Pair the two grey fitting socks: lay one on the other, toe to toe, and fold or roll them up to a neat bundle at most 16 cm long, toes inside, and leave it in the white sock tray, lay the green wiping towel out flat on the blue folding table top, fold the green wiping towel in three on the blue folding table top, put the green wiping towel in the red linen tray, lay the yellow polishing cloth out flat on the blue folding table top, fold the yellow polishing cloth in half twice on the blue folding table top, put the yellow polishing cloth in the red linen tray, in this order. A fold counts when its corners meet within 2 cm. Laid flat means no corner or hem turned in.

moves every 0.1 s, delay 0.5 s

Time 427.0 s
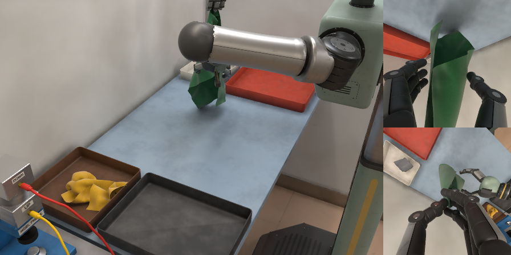C535 R519620617499600502516502401000t500494643i523497644m500510648r477498644e598546617 L516676595495568573400500494081t500550645i523452646m500452647r477452647e502597476

L503496496t500496500i500505500m500505501r500505500
L503496497t500495500m500506501
L502498498i500505500m500506500r500505500
Li500505500m500505500r500505500
Lt500498500i500505500m500505500r500505500
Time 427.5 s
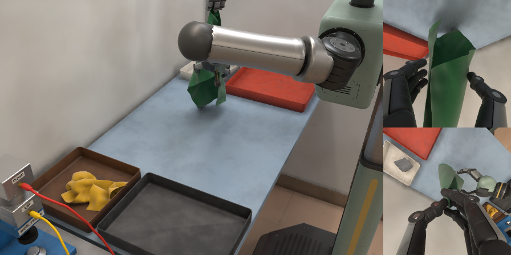C535 R519620617499600502516502401000t500494643i523497644m500510648r477498644e598546617 L517676596495568573400500493080t500550645i523452646m500453646r477452647e502597476

Lt500498500i500505500m500505500r500505500
Lt500496500i500505500m500505500r500505500
Lt500496500i500505500m500505500r500505500
Lt500495500i500505500m500505500r500505500
Lt500495500i500505500m500505500r500505500
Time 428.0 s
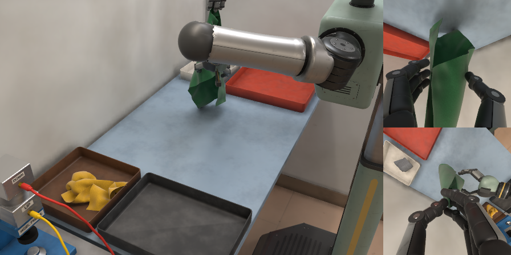C535 R519620616499600502516502401000t500494643i523497644m500510648r477498644e598546617 L517675595495568574400500493068t500546645i523459646m500460647r477459647e502597475

Lt500495500i500505500m500505500r500505500
Lt500495500i500505500m500505500r500505500
Lt500495500i500505500m500505500r500505500
Lt500495500i500505500m500505500r500505500
Lt500495500i500505500m500505500r500505500
